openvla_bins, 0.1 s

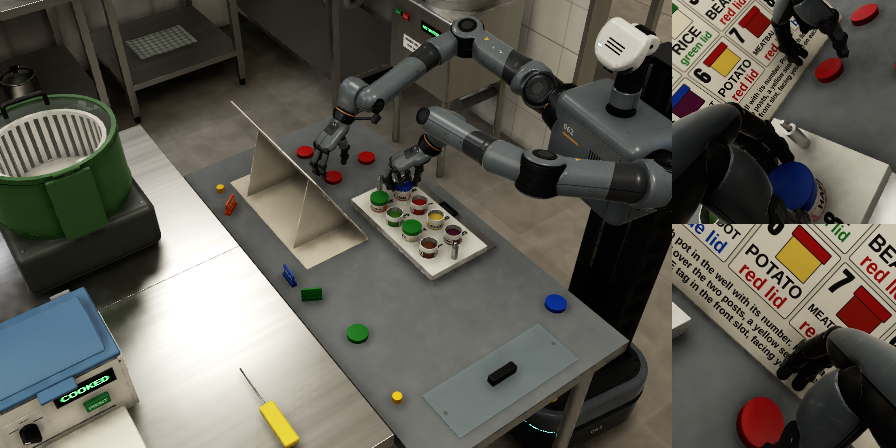R -10 -163 2076, 3 73 68, -76 46 -46, 66, tips 16 6 124, 27 88 125, 6 88 125, -13 40 67. L 182 -111 1981, 2 72 70, 99 -8 6, 43, tips 17 -16 124, 26 -76 125, 6 -75 125, -14 -43 56. Base. Camera 1349, -3 -73 -68

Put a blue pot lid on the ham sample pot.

128 128 128 128 128 128 175 128 128 128 128 128 128 128 128 128 128 128 128 128 128 127 135 126 130 76 128 128 128 128 128 128 128 127 128 128 128 128 128 128 128
